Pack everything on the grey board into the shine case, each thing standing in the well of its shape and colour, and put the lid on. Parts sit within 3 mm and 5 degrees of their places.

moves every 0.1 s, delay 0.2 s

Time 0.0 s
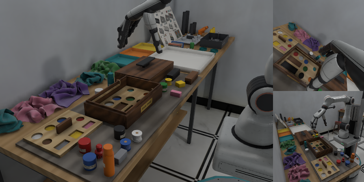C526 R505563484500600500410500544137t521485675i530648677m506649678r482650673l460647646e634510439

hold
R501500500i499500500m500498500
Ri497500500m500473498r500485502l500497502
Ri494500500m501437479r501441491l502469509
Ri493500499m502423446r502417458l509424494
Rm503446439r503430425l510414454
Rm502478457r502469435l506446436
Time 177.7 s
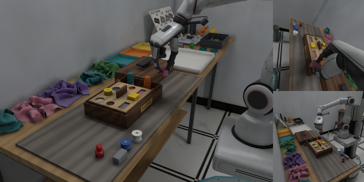C526 R527591497501600499404501474009t522545676i522586678m510564589r486561579l469560572e626509435

R485500491501517501500
R485500491501517501500
R485500491501517501500
R485500492501517501500
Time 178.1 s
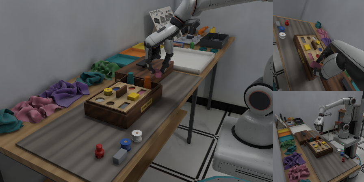C526 R521591493502600500400502499009t522545676i522586677m510564589r486561579l469560572e632510433

R485500492501517502500
R485499492501517502500
R485499491501517501500
R485500491501517501500
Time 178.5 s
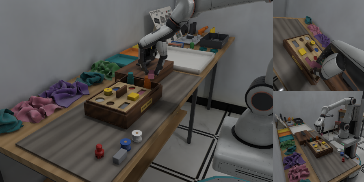C526 R515591490501600500402501522009t522545676i522586677m510564589r486561579l469560572e636510434

R485503492501516501500
R486507493500514501500
R489514494500511501500
R492520496501508500500
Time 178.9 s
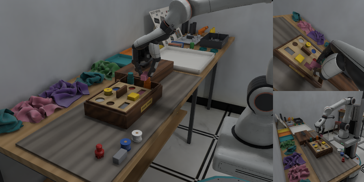C526 R509593486500600500411501547009t522545676i522586677m510564589r486561579l469560572e636510438

R497522498
R499520500
R501514501500500501500
R501509500
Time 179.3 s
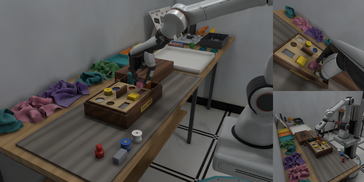C526 R507602485501600500414501551009t522545676i522586677m510564589r486561579l469560572e632509440

R501504500
hold
hold
hold
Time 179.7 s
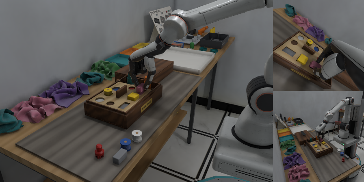C526 R507604485500600500414500551009t522545676i522586677m510564589r486561579l469560572e632509440

R500502501
R500504501500501500500
R501504501
R501503501500501500500
R500503501
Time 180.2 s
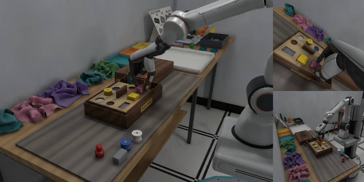C526 R507605486500600500415500552009t522545676i522586677m510564589r486561579l469560572e631509440

hold
R501501500
hold
R500500501
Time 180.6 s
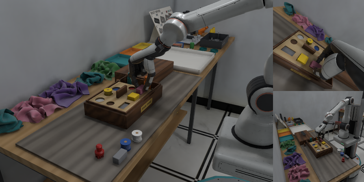C526 R507606486500600500415500552009t522545676i522586677m510564589r486561579l469560572e631509440

R500501501
hold
R501501500
R501501500
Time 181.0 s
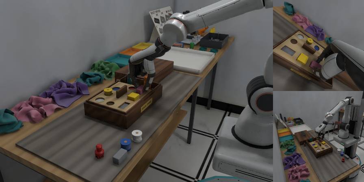C526 R507607486500600500415500552009t522545676i522586677m510564589r486561579l469560572e630509441

R501502500
R501502500
hold
R500501500t502507498i501495499
